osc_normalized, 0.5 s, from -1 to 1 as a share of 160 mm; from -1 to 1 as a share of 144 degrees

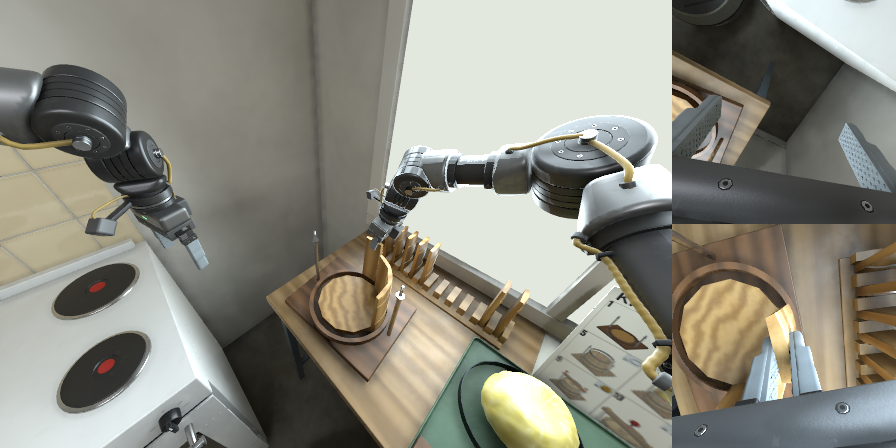R 646 -66 211, 15 21 -97, 80 -60 0, 12. L 442 363 342, 0 0 -100, 41 91 0, 110. Base. Camera 136 8 684, 78 7 -62, 9 -100 0

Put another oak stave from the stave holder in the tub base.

[-0.007, 0.003, -0.006, 0.000, 0.000, 0.000, 1.00, 0.000, 0.000, 0.000, 0.000, 0.000, 0.000, -1.00, 0.000, 0.000, 0.000]
